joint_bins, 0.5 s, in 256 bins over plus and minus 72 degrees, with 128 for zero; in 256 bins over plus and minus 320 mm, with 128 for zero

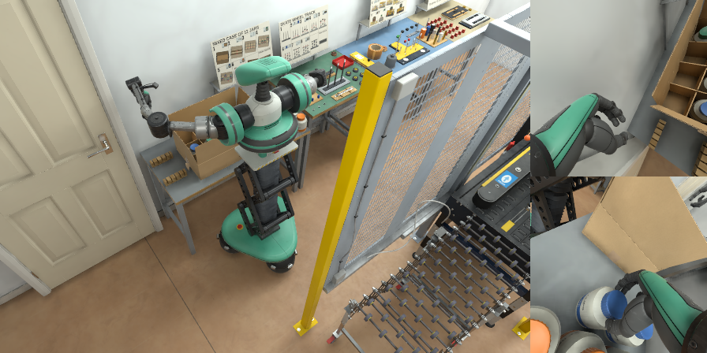R joints 49 65 -78 69 127 -58 -112, 424 -379 115, 13 -1 -99, 0 100 -1, 55, tips 15 12 125, 23 83 126, 6 82 126, -10 40 66, -21 39 59. L joints 88 58 -82 67 94 -74 -22, 560 391 383, -22 13 -97, -84 48 26, 17, tips 15 -31 124, 24 -62 125, 6 -63 125, -10 -40 66, -21 -39 59. Torso joints 383. Base. Camera -1116 808 1765, 51 -37 -78, -58 -81 1

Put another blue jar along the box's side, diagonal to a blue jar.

128 128 128 128 128 128 128 91 128 134 127 128 125 128 128 125 127 128 128 127 128 128 127 128 128 128 128 128 128 128 46 128 128 128 128 128 128 128 128 128 128 128 128 128 128 128 128 128 128 128
